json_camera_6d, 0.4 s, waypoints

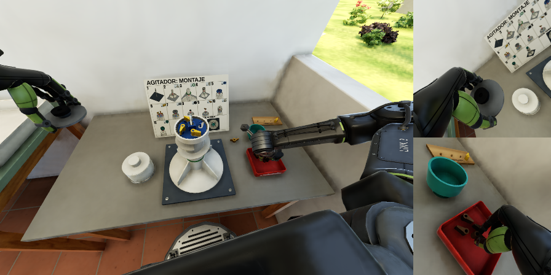R 264 95 639, 0 64 76, 87 -38 32, 0, tips 15 37 125, 16 59 126, 6 43 71, -10 40 63, -21 39 57. L -353 -56 335, 0 64 77, 8 76 -64, 80, tips 16 -3 125, 21 -99 126, 4 -97 126, -12 -94 121, -28 -95 107. Camera 582, 0 -64 -77
{"right": {"position": [0.264, 0.095, 0.639], "rotation": [-0.494, -0.665, 0.561, 0.870, -0.377, 0.318], "gripper": 0.000, "thumb": [0.015, 0.037, 0.125], "index": [0.016, 0.059, 0.126], "middle": [0.006, 0.043, 0.071], "ring": [-0.010, 0.040, 0.063], "little": [-0.021, 0.039, 0.057]}, "left": {"position": [-0.353, -0.056, 0.335], "rotation": [0.997, -0.065, 0.048, 0.080, 0.763, -0.642], "gripper": 0.080, "thumb": [0.016, -0.003, 0.125], "index": [0.021, -0.099, 0.126], "middle": [0.004, -0.097, 0.126], "ring": [-0.012, -0.094, 0.121], "little": [-0.028, -0.095, 0.107]}}

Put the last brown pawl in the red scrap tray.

{"right": {"position": [0.264, 0.106, 0.654], "rotation": [-0.494, -0.665, 0.561, 0.869, -0.378, 0.318], "gripper": 0.000, "thumb": [0.016, 0.042, 0.124], "index": [0.017, 0.054, 0.125], "middle": [0.006, 0.043, 0.071], "ring": [-0.010, 0.040, 0.063], "little": [-0.021, 0.040, 0.057]}, "left": {"position": [-0.353, -0.056, 0.336], "rotation": [0.997, -0.066, 0.047, 0.080, 0.762, -0.642], "gripper": 0.065, "thumb": [0.015, -0.024, 0.124], "index": [0.020, -0.090, 0.128], "middle": [0.004, -0.086, 0.125], "ring": [-0.012, -0.093, 0.122], "little": [-0.028, -0.096, 0.107]}}
